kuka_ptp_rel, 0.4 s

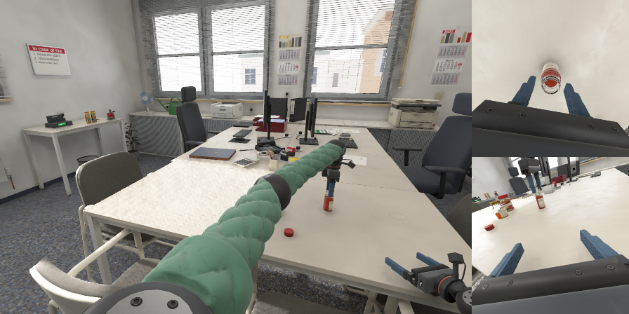R joints 52 -4 -60 65 -90 26 -49, 871 427 41, 25 95 -18, 97 -26 0, 110. L joints 77 47 -55 32 64 -95 123, 929 816 101, 0 0 -100, -61 -79 0, 56. Torso joints 528. Camera 104 93 611, 40 86 -32, 91 -42 -1

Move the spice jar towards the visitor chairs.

L: PTP_REL {A1 -0.28, A2 0.01, A3 0.10, A4 0.05, A5 -0.01, A6 0.14, A7 0.01}
